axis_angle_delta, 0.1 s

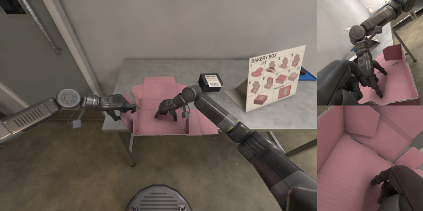R 486 -37 814, 1 1 -100, 17 99 1, 66, tips 15 -9 123, 15 99 125, 6 44 74, -10 41 66, -22 39 60. L 411 135 939, 10 -38 -92, -22 89 -39, 26, tips 17 -18 107, 16 -75 108, 6 -44 74, -10 -40 67, -22 -39 59. Base. Head 0 48. Camera 81 1 1397, 65 0 -76, 0 -100 0

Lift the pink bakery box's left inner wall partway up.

right position: -0.3 -0.3 -1.4; rotation: -0.89 0.46 0.02 1.2; gripper: 5.1; thumb: 0.0 0.5 0.1; index: 0.1 -1.2 0.3; middle: 0.0 0.0 0.0; ring: 0.0 0.0 0.0; little: 0.0 0.0 0.0
left position: 0.1 -2.9 0.8; rotation: 0.71 0.70 -0.11 0.7; gripper: 2.6; thumb: -0.1 0.0 0.0; index: 0.0 0.0 0.0; middle: 0.0 0.0 0.0; ring: 0.0 0.0 -0.1; little: 0.0 0.0 0.0
base: 0.0 0.0 0.0
head: -0.1 -0.1
